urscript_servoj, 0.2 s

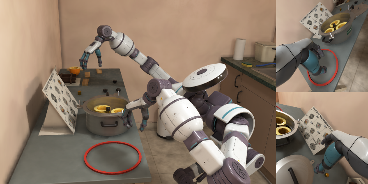R joints 38 101 41 85 107 -90 -10, 629 -643 277, 0 0 -100, 97 26 0, 103, tips 21 -4 153, 34 119 155, 9 119 155. L joints 134 46 -55 121 94 -86 25, 628 61 157, 1 -1 -100, -61 79 -1, 42, tips 22 -27 153, 33 -89 155, 9 -89 154. Torso joints 157. Base. Camera 1144 1121 762, -41 -84 -34, -90 43 4
servoj([0.6567, 1.7714, 0.7172, 1.4807, 1.8755, -1.5694, -0.1690]) # right
rq_move(35) # right
set_thumb([0.021, -0.004, 0.153]) # right
set_index([0.034, 0.119, 0.155]) # right
set_middle([0.009, 0.119, 0.155]) # right
servoj([2.3429, 0.8035, -0.9574, 2.1197, 1.6493, -1.5032, 0.4399]) # left
rq_move(164) # left
set_thumb([0.022, -0.027, 0.153]) # left
set_index([0.033, -0.089, 0.155]) # left
set_middle([0.009, -0.089, 0.154]) # left
set_torso([0.157])
set_base([0.000, 0.000, 0.0000])

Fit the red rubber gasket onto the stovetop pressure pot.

servoj([0.6570, 1.7724, 0.7171, 1.4800, 1.8752, -1.5711, -0.1696]) # right
set_thumb([0.022, -0.003, 0.153]) # right
servoj([2.2915, 0.9080, -0.9629, 2.1730, 1.6011, -1.4891, 0.4758]) # left
rq_move(162) # left
set_thumb([0.022, -0.026, 0.153]) # left
set_index([0.033, -0.090, 0.154]) # left
set_base([0.000, 0.000, 0.0001])
